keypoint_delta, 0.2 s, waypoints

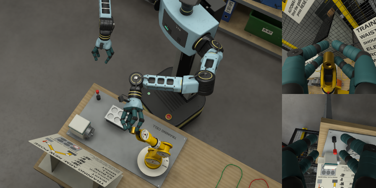R -164 1806 1097, -12 91 -40, 95 0 -30, 42, tips 19 -29 131, 19 29 131, -19 29 131, -19 -29 131. L 1 1528 574, -11 15 -98, -68 71 18, 3, tips 19 12 129, 19 -7 127, -19 -18 131, -19 17 131. Camera 2837, 3 90 44, 100 -3 0

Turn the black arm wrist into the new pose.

R500500500496499502505499499t500500500i500500499m500500499r500500499 L503500503499496499493502501t500496498i500505498m500518493r500482493
